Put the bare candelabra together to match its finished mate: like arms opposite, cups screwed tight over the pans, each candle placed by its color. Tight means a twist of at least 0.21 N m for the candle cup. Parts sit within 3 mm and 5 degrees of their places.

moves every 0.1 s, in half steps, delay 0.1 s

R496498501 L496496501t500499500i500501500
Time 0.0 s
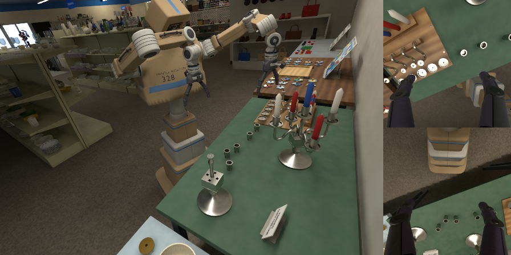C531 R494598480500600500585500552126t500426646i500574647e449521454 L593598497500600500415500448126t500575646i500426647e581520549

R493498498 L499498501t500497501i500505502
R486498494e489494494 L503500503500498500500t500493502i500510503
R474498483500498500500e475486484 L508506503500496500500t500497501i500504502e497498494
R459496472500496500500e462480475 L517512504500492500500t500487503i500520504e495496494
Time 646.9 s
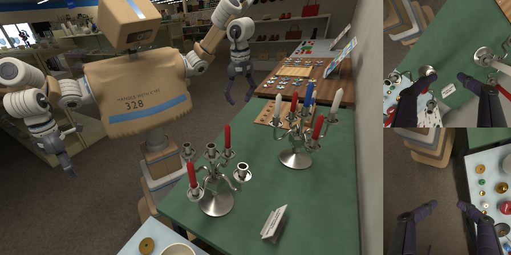C531 R394594362500600500563500422038t500472646i500527647e343513374 L538574415500600500598500519039t500528645i500472647e549498473

B478546500
B475551500
B473553500
B473555500
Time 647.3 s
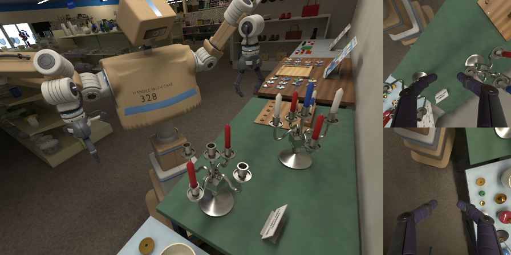C531 R405593377500600500563500422038t500472646i500527647e353513387 L550574430500600500598500519039t500528645i500472647e559498485

B473556500
B474553500
B476549500
B479543501
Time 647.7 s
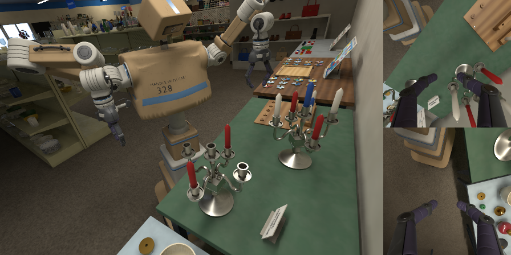C531 R421593397500600500563500422038t500472646i500527647e368513407 L565574451500600500598500519039t500528645i500472647e574498505

B483536501
B487528500
B491519500
B495510500
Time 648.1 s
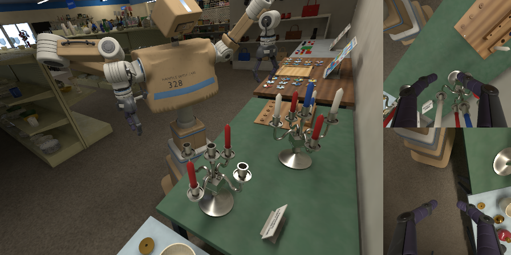C531 R432593411500600500563500422038t500472646i500527647e380513422 L577574465500600500598500519039t500528645i500472647e585498520

hold
hold
hold
L500498506
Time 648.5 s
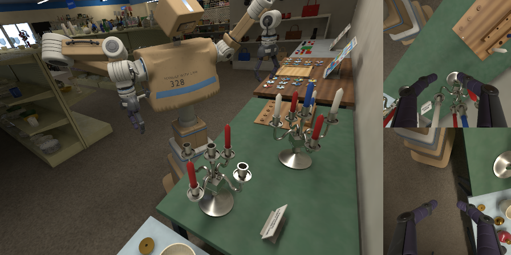C531 R433594412500600500563500422038t500472646i500527647e381513423 L577574466500600500598500519039t500528645i500472647e586498521

hold
hold
hold
L507502505500504500500t500501501
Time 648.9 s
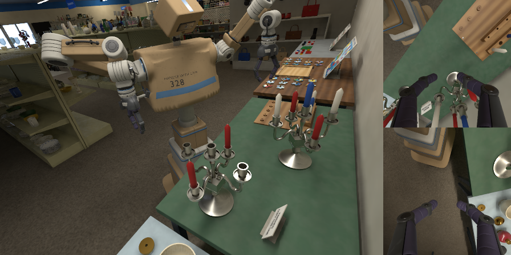C531 R433593412500600500563500422038t500472646i500527647e381513423 L577574466500600500598500519039t500528645i500472647e586498521

L519508510500508500500
L540518515500514500500
L557524519500520500500
L574530522500526500500
